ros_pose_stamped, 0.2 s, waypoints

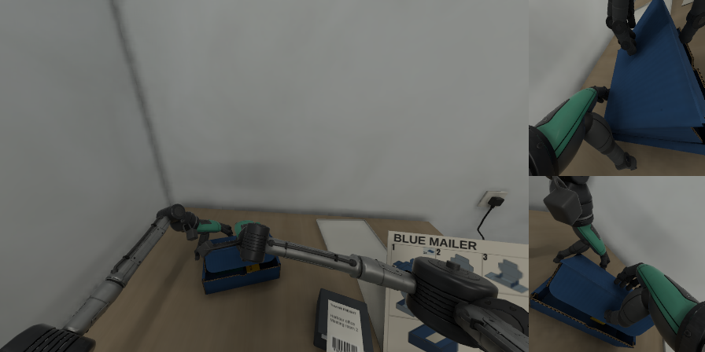R 538 17 885, 19 3 -98, 97 13 20, 55, tips 15 13 124, 21 83 125, 4 84 125, -13 84 121, -27 82 109. L 618 121 801, -7 -5 -100, -60 80 0, 96, tips 15 22 117, 21 -117 118, 4 -117 119, -12 -117 116, -28 -113 96. Base. Camera 143 -9 1339, 88 -9 -46, -10 -100 1
right_pose: {position: {x: 0.5378, y: 0.0166, z: 0.8851}, orientation: {x: 0.655, y: 0.749, z: 0.076, w: 0.062}}
right_gripper: {position: 0.0554}
right_thumb: {thumb_x: 0.0146, thumb_y: 0.0127, thumb_z: 0.1245}
right_index: {index_x: 0.0212, index_y: 0.0826, index_z: 0.1254}
right_middle: {middle_x: 0.0041, middle_y: 0.0835, middle_z: 0.1252}
right_ring: {ring_x: -0.0126, ring_y: 0.0841, ring_z: 0.1215}
right_little: {little_x: -0.0273, little_y: 0.0825, little_z: 0.1094}
left_pose: {position: {x: 0.6178, y: 0.1214, z: 0.8013}, orientation: {x: 0.315, y: -0.948, z: 0.014, w: 0.043}}
left_gripper: {position: 0.0960}
left_thumb: {thumb_x: 0.0149, thumb_y: 0.0224, thumb_z: 0.1170}
left_index: {index_x: 0.0207, index_y: -0.1168, index_z: 0.1181}
left_middle: {middle_x: 0.0036, middle_y: -0.1166, middle_z: 0.1192}
left_ring: {ring_x: -0.0122, ring_y: -0.1171, ring_z: 0.1156}
left_little: {little_x: -0.0279, little_y: -0.1134, little_z: 0.0956}
base: {forward: 0.0000, left: 0.0000, turn_left: 0.000}

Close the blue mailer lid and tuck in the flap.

right_pose: {position: {x: 0.5468, y: 0.0187, z: 0.8766}, orientation: {x: 0.656, y: 0.750, z: 0.065, w: 0.054}}
right_gripper: {position: 0.0406}
right_thumb: {thumb_x: 0.0147, thumb_y: 0.0172, thumb_z: 0.1244}
right_index: {index_x: 0.0213, index_y: 0.0825, index_z: 0.1254}
right_middle: {middle_x: 0.0041, middle_y: 0.0830, middle_z: 0.1251}
right_ring: {ring_x: -0.0126, ring_y: 0.0840, ring_z: 0.1215}
right_little: {little_x: -0.0272, little_y: 0.0822, little_z: 0.1094}
left_pose: {position: {x: 0.6178, y: 0.1216, z: 0.8006}, orientation: {x: 0.314, y: -0.948, z: 0.014, w: 0.043}}
left_thumb: {thumb_x: 0.0150, thumb_y: 0.0225, thumb_z: 0.1169}
left_index: {index_x: 0.0216, index_y: -0.1154, index_z: 0.1189}
left_middle: {middle_x: 0.0037, middle_y: -0.1166, middle_z: 0.1192}
left_ring: {ring_x: -0.0122, ring_y: -0.1171, ring_z: 0.1155}
left_little: {little_x: -0.0280, little_y: -0.1138, little_z: 0.0948}
